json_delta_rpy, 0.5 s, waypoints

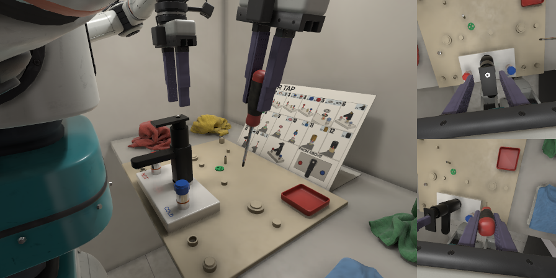R 395 -112 303, 0 21 -98, 0 -98 -21, 29. L 337 101 279, 1 0 -100, 0 -100 0, 58. Base. Camera 117 -397 382, 49 79 -36, 85 -53 -2

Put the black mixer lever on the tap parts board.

{"right": {"position": {"x": 0.1, "y": 0.2, "z": 0.3}, "grip": 0.00}, "left": {"position": {"x": -4.8, "y": -3.0, "z": -45.4}, "rotation": {"roll": 0.3, "pitch": -2.5, "yaw": -0.3}}, "base": {"forward": -0.2, "left": 0.0, "turn_left": 0.0}}
